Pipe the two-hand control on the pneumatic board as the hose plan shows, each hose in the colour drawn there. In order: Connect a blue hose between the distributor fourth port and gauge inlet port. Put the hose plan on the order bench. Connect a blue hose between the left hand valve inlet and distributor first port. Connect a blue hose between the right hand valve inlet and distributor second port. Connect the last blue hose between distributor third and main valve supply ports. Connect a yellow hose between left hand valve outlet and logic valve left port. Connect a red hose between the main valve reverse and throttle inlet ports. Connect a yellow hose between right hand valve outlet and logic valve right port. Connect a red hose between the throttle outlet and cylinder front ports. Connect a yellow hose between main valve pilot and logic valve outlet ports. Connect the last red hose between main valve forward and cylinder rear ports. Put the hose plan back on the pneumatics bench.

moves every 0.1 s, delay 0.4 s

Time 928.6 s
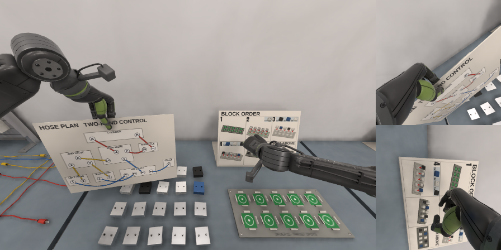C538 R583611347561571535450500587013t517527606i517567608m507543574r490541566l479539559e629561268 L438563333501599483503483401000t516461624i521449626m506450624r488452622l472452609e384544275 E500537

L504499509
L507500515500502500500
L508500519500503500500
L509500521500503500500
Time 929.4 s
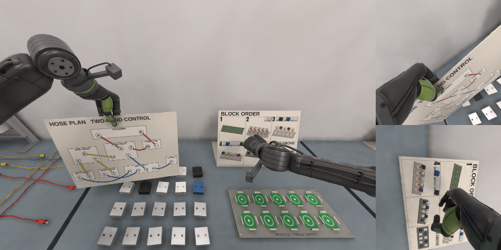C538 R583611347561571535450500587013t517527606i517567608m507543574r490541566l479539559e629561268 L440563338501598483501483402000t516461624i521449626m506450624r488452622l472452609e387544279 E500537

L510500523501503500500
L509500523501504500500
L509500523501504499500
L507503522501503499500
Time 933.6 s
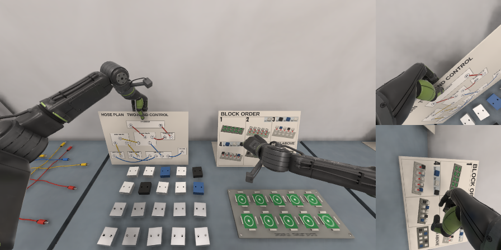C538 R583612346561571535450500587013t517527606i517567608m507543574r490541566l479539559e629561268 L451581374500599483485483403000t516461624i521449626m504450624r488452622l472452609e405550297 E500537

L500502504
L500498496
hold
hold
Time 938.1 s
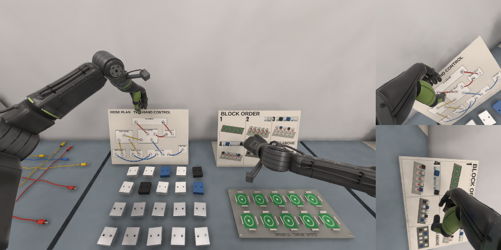C538 R583611346561571535450500587013t517527606i517567608m507543574r490541566l479539559e629561268 L451571372500600494486494401031t515476624i521431625m504429626r488430621l473428609e402547294 E500537

hold
hold
Lt500504501i500494501m500504498r500501500
L500499499t500515502i498483502m501517486r500511495l501505499
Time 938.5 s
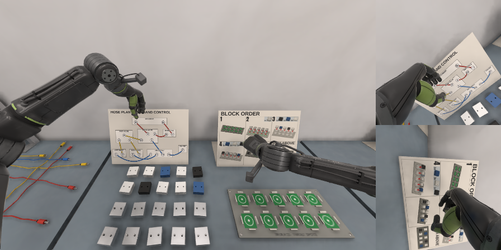C538 R583611346561571535450500587013t517527606i517567608m507543574r490541566l479539559e629561268 L450571365500600494486494401030t515476624i521431625m504430625r488430621l473428609e398548291 E500537

Lt500526501i496471500m501523469r502528475l504521489
Lt501528499i495472498m502520459r502528458l507534468
Lt500523497i496480496m501508467r502517454l505527458
Lm501501482r501505472l502511465
Lm500501491r500500489l500500481
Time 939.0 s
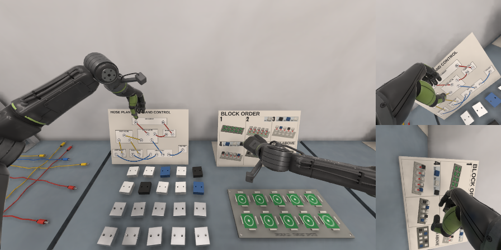C538 R583611346561571535450500587013t517527606i517567608m507543574r490541566l479539559e629561268 L450571365500600493486493401035t515480625i521424627m504436622r488433621l473429609e398548291 E500537

Lr500500498l500499493
Lm500501497r500500498l500499497
L499499498t500499501i499498500r500500498l500500498
R499497497500499500500 L497501496501500502500r500500498
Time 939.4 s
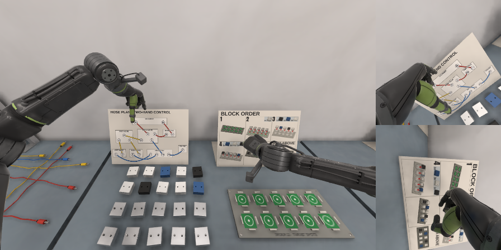C538 R583611346561571535450500587013t517527606i517567608m507543574r490541566l479539559e629561268 L450571365500600493486493401069t515510624i516397625m506455579r490461572l479462568e398548291 E500537

R497494495500497500500 L495504494502500505500t500495501i499503500r500499498
R496491492500495500500 L492507492502500509500t500493502i500506502r500499498
R495489491500494500500 L490509489502500511500t500489503i500510503m500500498r500500497l500499498
R495487490500493500500 L489510488503500512500t500496500i500506500m500501500r500500499l501500500e495497495
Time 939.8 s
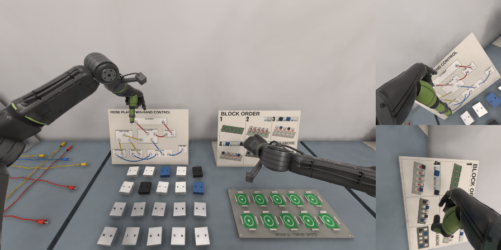C538 R583611346561571535450500587013t517527606i517567608m507543574r490541566l479539559e629561268 L450571365500600493486493401070t515512623i515397625m506456575r490461568l478461560e398548291 E500537

R494487489500493500500 L488512488503500513500t500493499i500508498
R494487489500492500500 L487512488502500514500t500495498i500505496m500500501l500500501
R494486489500492500500 L488512488502500514500t500493496i500503498
R495486489500493500500 L488513488503500514500t500493493i500505492
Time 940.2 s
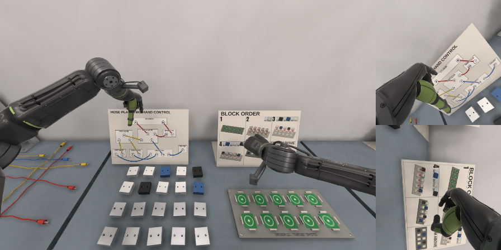C538 R582609344559571538446500584013t517527606i517567608m507543574r490541566l479539559e631560265 L448574363490599495486494401063t515506624i515401625m506456574r490460566l478461560e396548290 E500537

R495487489500493500500 L487513487503499514500t500493490i501510485
R494487489500492500500 L487513487503499514500t501490487i501509488
R494487488500492500500 L488513487503500513500t500496499i500503499m500500499l501500499
R494486488500492500500 L487513487503500514500t500499496i501502496m501500500l501500500
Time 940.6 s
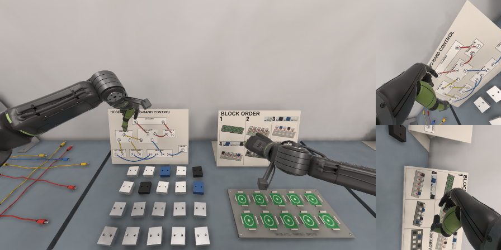C538 R579603340553571545435500576013t517527606i517567608m507543574r490541566l479539559e633558260 L441579358469595500487496401047t515496624i515411624m506457574r490460566l479461559e394548288 E500537

R495487489500493500500 L487513488502499514500t501491494i501509496m501500500
R495488490500493500500 L488512489502500513500t501491492m500500501
R495489491500494500500 L490511490502500511500t501491495i501508499
R497491493500496500500 L492508492502500508500t501497499i501505500
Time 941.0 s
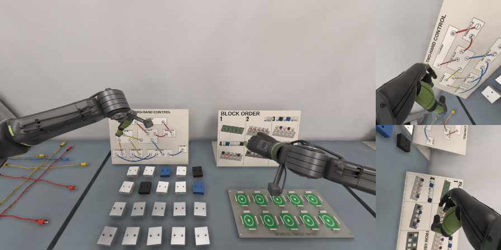C538 R576598336548571551427500568013t517527606i517567608m507543574r490541566l479539559e635556254 L435585353450587504488498401032t516485612i516421612m506456574r490460566l478461559e392550286 E500537

R498494495500497500500 L494505494501500506500t500499500
Li500502500
L499500498t500497500
Lt500499500
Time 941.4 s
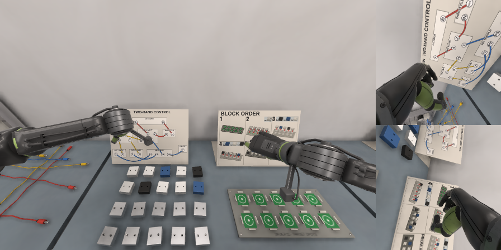C538 R574593332543571556420500561013t517527606i517567608m507543574r490541566l479539559e636555249 L429590349435575507489499401019t517478607i517430608m506456575r490460566l479461559e391552285 E500537

Lt500498499i500503499m500500499l500500499
Li500501500l500501500
Lt500497499i500503499l500500499 B497505500
Lt501499500i500499500l500500501 B491513500
R497498497500500500500 Lm500500501 B484522499
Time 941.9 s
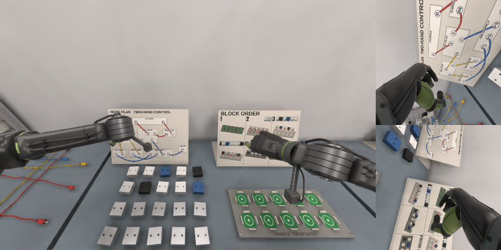C538 R574591331541571557419500558013t517527606i517567608m507543574r490541566l479539559e636555248 L428591347431572507489499401015t517475607i517433608m506456575r490460566l479461559e390552285 E500537

B479530499
R495496496 B473538499
B469544499
B465550498
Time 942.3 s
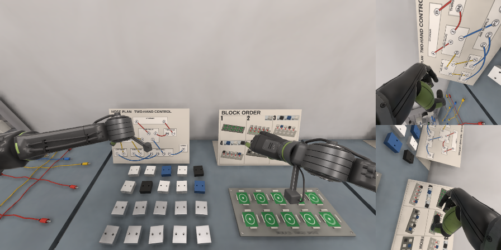C538 R573592331541572557419500559013t517527606i517567608m507543574r490541566l479539559e635555247 L427591347430572507489499401012t517473606i518435607m506457574r490460566l479461559e389552284 E500537

B463553498
B462555499
B461555499
B462554498
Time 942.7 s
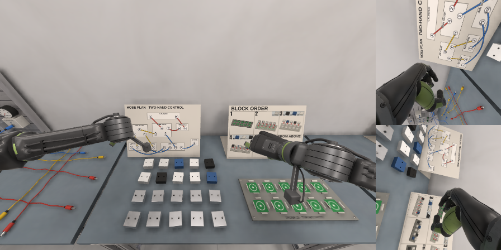C538 R573591331541571557419500558013t517527606i517567608m507543574r490541566l479539559e636555248 L427591347431572507489500401013t518473606i517434608m506457575r490460566l479461560e389552284 E500537

B464552498
B467547499
B470542499
B475535499
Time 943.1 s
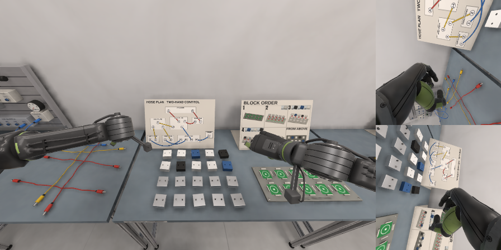C538 R574591331541571557419500558013t517527606i517567608m507543574r490541566l479539559e636555248 L428591347431572507489499401013t518473606i517434608m506457575r490460566l479461560e390552285 E500537

B481528499
B487519500
B493509500
B498504500
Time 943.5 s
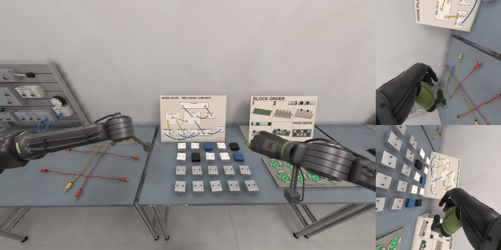C538 R574591332541571557419500559013t517527606i517567608m507543574r490541566l479539559e639555250 L428592348431572507489500401013t518473606i517434608m506457575r490460566l479461560e393552287 E500537

B501506500
B501513500
B501521500
B501529500
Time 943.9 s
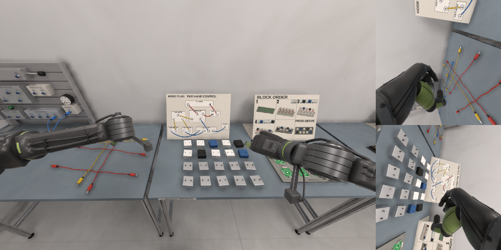C537 R574591332541571557419500559013t517527606i517567608m507543574r490541566l479539559e638555249 L429592348431572507489500401013t518473606i517434608m506457575r490460566l479461560e392552286 E500537

B501535500
B501541500
B502546500
B502550500
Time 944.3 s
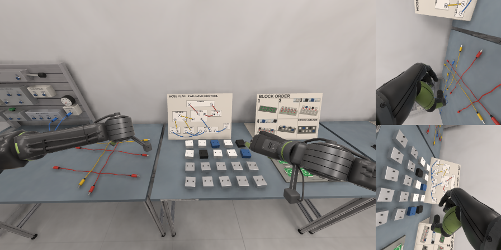C538 R573592331541572557419500559013t517527606i517567608m507543574r490541566l479539559e636555248 L427591347431572507489499401013t518473606i517434608m506457575r490460566l479461560e390552284 E500537

B502555500
B502559500
B502563500
B502565500
